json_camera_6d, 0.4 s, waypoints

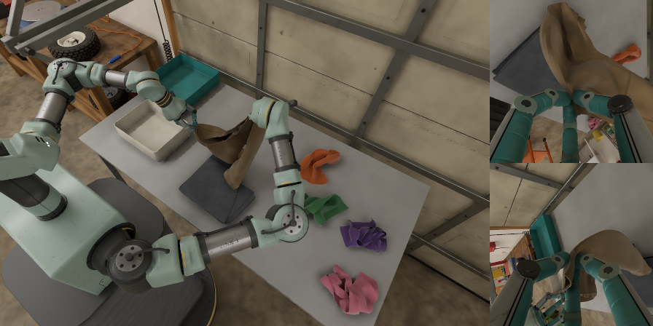R 54 -179 961, -9 -22 97, -18 96 20, 1, tips 0 -10 148, 4 5 148, -6 6 147. L -206 -146 1095, 50 50 71, 61 -78 12, 2, tips 0 10 145, 7 -5 143, -6 -6 143. Base. Camera 1959, 0 -56 -83
{"right": {"position": [0.054, -0.179, 0.961], "rotation": [0.979, 0.158, 0.131, -0.183, 0.962, 0.204], "gripper": 0.001, "thumb": [0.000, -0.010, 0.148], "index": [0.004, 0.005, 0.148], "middle": [-0.006, 0.006, 0.147]}, "left": {"position": [-0.206, -0.146, 1.095], "rotation": [-0.613, -0.370, 0.698, 0.609, -0.785, 0.119], "gripper": 0.002, "thumb": [0.000, 0.010, 0.145], "index": [0.007, -0.005, 0.143], "middle": [-0.006, -0.006, 0.143]}, "base": [0.000, 0.000, 0.000]}

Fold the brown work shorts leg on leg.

{"right": {"position": [0.063, -0.191, 0.926], "rotation": [0.941, 0.316, 0.121, -0.332, 0.931, 0.152], "gripper": 0.008, "thumb": [0.000, 0.006, 0.140], "index": [-0.012, -0.007, 0.135], "middle": [0.011, -0.007, 0.135]}, "left": {"position": [-0.214, -0.218, 1.065], "rotation": [-0.583, -0.308, 0.752, 0.558, -0.825, 0.095], "gripper": 0.000, "thumb": [0.000, 0.001, 0.140], "index": [-0.002, 0.001, 0.137], "middle": [0.002, 0.001, 0.137]}, "base": [0.000, -0.001, 0.000]}
